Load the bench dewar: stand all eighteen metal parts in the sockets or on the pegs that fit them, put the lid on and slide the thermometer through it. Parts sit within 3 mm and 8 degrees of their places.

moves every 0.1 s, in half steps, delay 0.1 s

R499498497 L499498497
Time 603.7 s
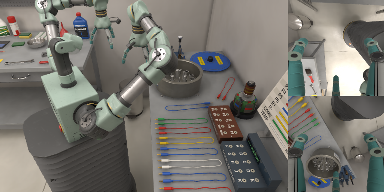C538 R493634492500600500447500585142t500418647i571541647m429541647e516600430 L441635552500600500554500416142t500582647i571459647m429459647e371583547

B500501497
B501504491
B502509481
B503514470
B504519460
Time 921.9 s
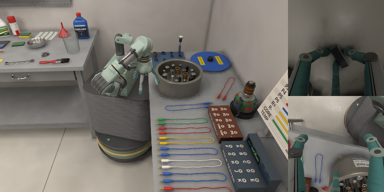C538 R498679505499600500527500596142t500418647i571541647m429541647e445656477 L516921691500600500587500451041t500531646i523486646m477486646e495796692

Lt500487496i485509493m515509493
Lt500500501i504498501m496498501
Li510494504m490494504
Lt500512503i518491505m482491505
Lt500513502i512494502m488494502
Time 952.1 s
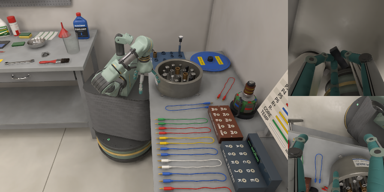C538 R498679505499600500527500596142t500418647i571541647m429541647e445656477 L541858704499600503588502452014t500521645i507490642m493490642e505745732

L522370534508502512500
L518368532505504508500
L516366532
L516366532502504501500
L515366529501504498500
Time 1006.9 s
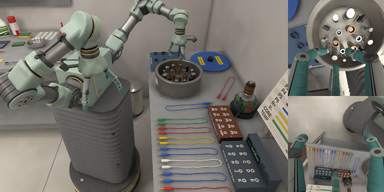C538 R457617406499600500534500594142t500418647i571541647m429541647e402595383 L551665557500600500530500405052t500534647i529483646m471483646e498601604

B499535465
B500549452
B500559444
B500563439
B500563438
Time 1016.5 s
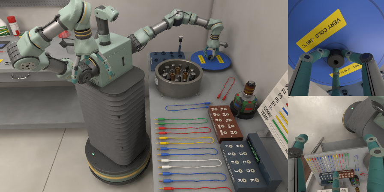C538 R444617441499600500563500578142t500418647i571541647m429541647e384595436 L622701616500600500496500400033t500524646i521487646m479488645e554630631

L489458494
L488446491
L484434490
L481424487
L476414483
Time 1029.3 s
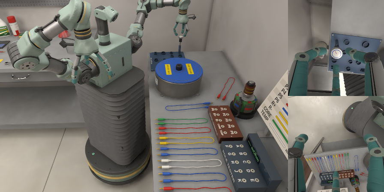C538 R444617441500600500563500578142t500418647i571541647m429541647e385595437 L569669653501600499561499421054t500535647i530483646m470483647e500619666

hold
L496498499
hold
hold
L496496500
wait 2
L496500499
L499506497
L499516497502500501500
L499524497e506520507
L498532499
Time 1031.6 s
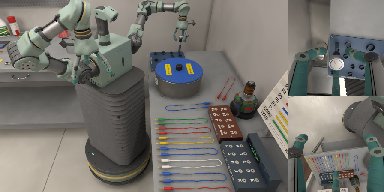C538 R444617441500600500563500578142t500418647i571541647m429541647e385595437 L569680653500600500560500420054t500535647i530483646m470483647e501626668

Lt500488500m510506500
Lt500487500i490506500m511506500
Lt500489500i490506500m511506500
Lt500494500i491505500m505502500
Lt500499500i496503500m501500500
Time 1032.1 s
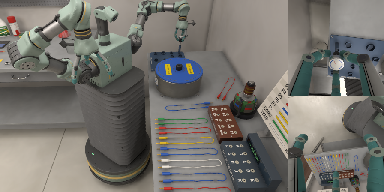C538 R444617441500600500563500578142t500418647i571541647m429541647e385595437 L569680653500600500560500420023t500518647i518490647m483490647e501626668

L497498501t500497498i499501499m503502498
Lt500488494i489506493m515510492
Lt500481491i481511488m523514486
Lt500482491i481511488m523514486
Lt500482491i481511488m523515485
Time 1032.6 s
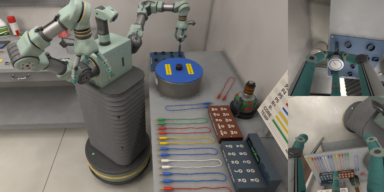C538 R444617441500600500563500578142t500418647i571541647m429541647e385595437 L569680653500600500560500420016t500515646i513492645m485490647e501626668

hold
Lt500483491i482510489m522515486
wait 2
L497490501
L496482500
L496468500
L494458500
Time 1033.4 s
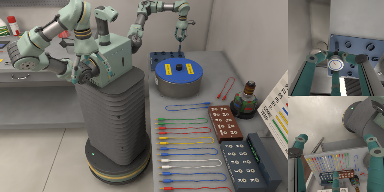C538 R444617441500600500563500578142t500418647i571541647m429541647e385595437 L569679653500600500561500420016t500515646i513492645m485490647e501625668

L496444500
L496432500e501468485
L497418501t500482490i481511487m524516484
L496406499t500480489i478513485m526517482
L496396492t500478487i476514483m529519479
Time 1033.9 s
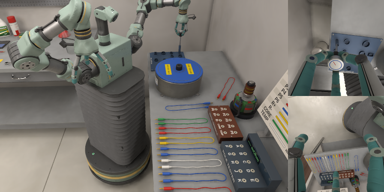C538 R444617441499600500563500578142t500418647i571541647m429541647e385595437 L569667653500600500561500420016t500515646i512492645m485490647e500620666

L495390483t500477487
L492396465
L488404445500502500500e505442463
L483422424500506500500
L480440410500512500500
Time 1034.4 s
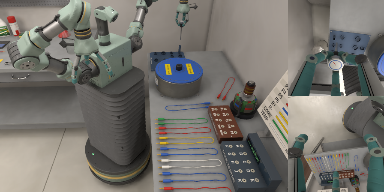C538 R444617441500600500563500578142t500418647i571541647m429541647e385595437 L568647647500600500560500420015t500514646i512492645m485490647e500606659

L480458399500516500500
L480470392500520500500t500478488m527519480
L481480389498520499500
L481488389498522499500
L479496388498524499500e536500488
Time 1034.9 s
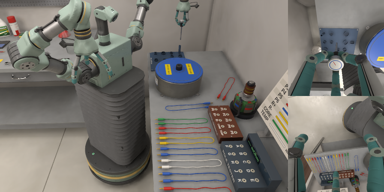C538 R444617441500600500563500578142t500418647i571541647m429541647e385595437 L565640627500600501551500414015t500514646i512492645m485491647e502600654

L478498387500526500500t500479488i477513484
L478498385497526501500
L480498386497528501500
L481498384497528501500
L480500386498528499500
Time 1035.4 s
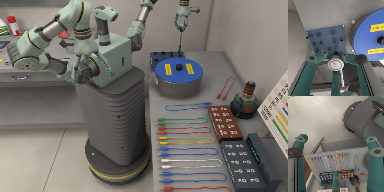C538 R444617441500600500563500578142t500418647i571541647m429541647e385595437 L561640604500600501534500406015t500514646i512492645m485491647e510599650

L480500386498526499500
L479498388498526499500e552482447
L479496390498524499500
L479494390498522499500
L480494392498520499500
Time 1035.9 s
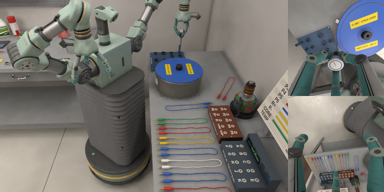C538 R444617441500600500563500578142t500418647i571541647m429541647e385595437 L558640581501600501517501401015t500514646i512492645m485491647e520595640

L481494395497518501500
L483496402497516501500
L485496407497512501500
L486498416498508499500e532484435
L485498424e537492441
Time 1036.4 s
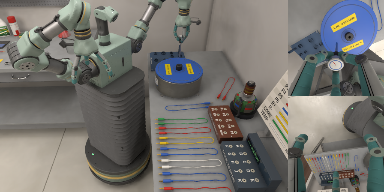C538 R444617441500600500563500578142t500418647i571541647m429541647e384595437 L555639561500600500506500400015t500514646i512492645m485491647e526588626

L486498435
L488500445e534502455
L489502455
L492506465e530510471
L494508476
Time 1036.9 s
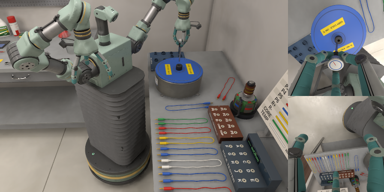C538 R444617441500600500563500578142t500418647i571541647m429541647e384595437 L553640549500600500504500400015t500514646i512492645m485491647e532587616

L496508488
L498506495
hold
Lt499479488i478513485
hold
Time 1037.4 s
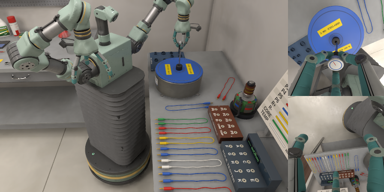C538 R444617441500600500563500578142t500418647i571541647m429541647e384595437 L552642546500600500504500400015t500514646i512492645m485491647e535588614

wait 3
L500498504
hold
hold
L499498504
hold
hold
L497500501502500501500
L498500499503500499500
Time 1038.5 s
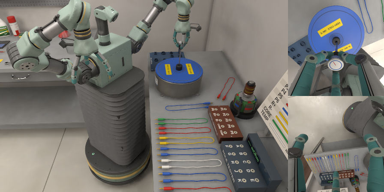C538 R444617441500600500563500578142t500418647i571541647m429541647e384595437 L552642546500600500504500400015t500514646i512492645m485491647e535588614

L498502499504500500500
L498504499
L497508501503500499500
L499510502503500499500
L499512502
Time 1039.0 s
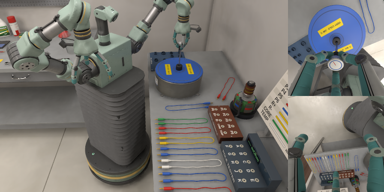C538 R444617441500600500563500578142t500418647i571541647m429541647e384595437 L552643546501600502504502400015t500514646i512492645m485491647e535588613

L499512502t499479488i478512485m527520479
L499514502
L497516501
L499518502
L499516502t499481489i481511488m525518482
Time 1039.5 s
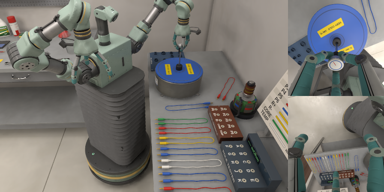C538 R444617441500600500563500578142t500418647i571541647m429541647e384595437 L552646546501600503504503400015t500514646i512492645m485491647e536589613

L499512502t499485492i486508492m520515486
Lt499484492m521516486
Lt499484492i485508492
Lt499484492
hold
hold
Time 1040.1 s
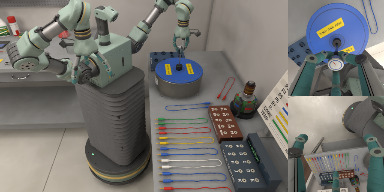C538 R444617441500600500563500578142t500418647i571541647m429541647e384595437 L552649546501600503504503400016t500515646i512492645m485491647e537590613

L499502502
L499508502
L499518502
L497526501t499485492i486508492m521515486
L497534501
L497540503e522522499
L497544503
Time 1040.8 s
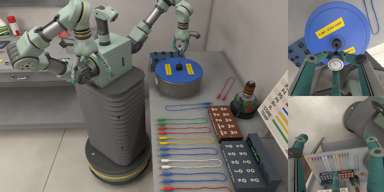C538 R444617441500600500563500578142t500418647i571541647m429541647e384595437 L553652546501600503504503400016t500515646i512492645m485491647e538591613

L497548503
L497548501
L499546502
L499538502
L499530502
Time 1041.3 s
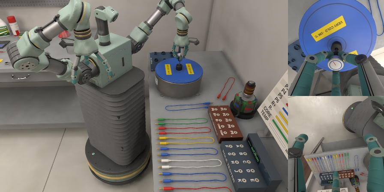C538 R444617441500600500563500578142t500418647i571541647m429541647e384595437 L552662546501600503505503400016t500515646i513492645m485491647e542595614

L499524502t499484492
L499518502
L499514502
L497508501
L497506501
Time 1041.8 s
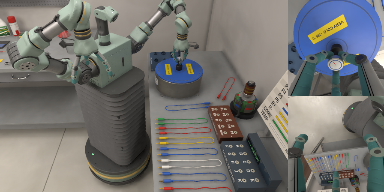C538 R444617441500600500563500578142t500418647i571541647m429541647e384595437 L553668546501600503505503400016t500515646i513492645m485491647e544597613

hold
hold
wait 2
Lt499492497i493504497m511508494
Lt500499500i499500500m501500500
Lt500501500i501499500m499499500
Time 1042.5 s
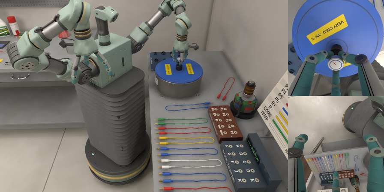C538 R444617441500600500563500578142t500418647i571541647m429541647e384595437 L552669546501600503504503400017t500515647i513492646m484491647e545598613

Lt500502499i502499499m498499499
Lt500504499i503499499m497499499
Lt500509499i507496500m494497499
Lt500516500i515492501m487493500
Lt500515500i514492501
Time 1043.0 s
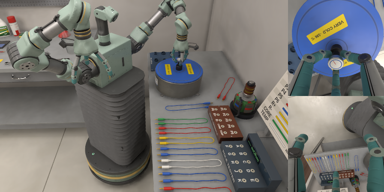C538 R444617441500600500563500578142t500418647i571541647m429541647e384595437 L552669546501600503504503400027t500521646i517490645m480488646e545598613

hold
Lt500504500
hold
Li501500500
L497494501
L497486501
L497474501
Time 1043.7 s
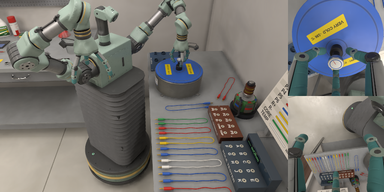C538 R444617441500600500563500578142t500418647i571541647m429541647e384595437 L552669546501600503504503400056t500536646i531482646m469482647e544598613

L499460502
L499444502
L499428504
L497422520e473480516
L495424547
